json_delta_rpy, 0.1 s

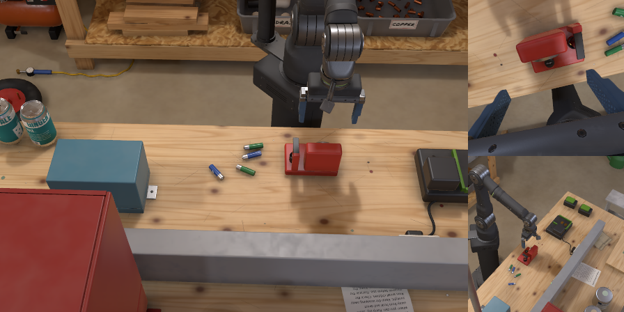R 296 -259 159, 0 0 -100, -71 -70 0, 110. Camera 771 -976 1123, -45 40 -80, 68 74 -1

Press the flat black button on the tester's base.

{"done": true}
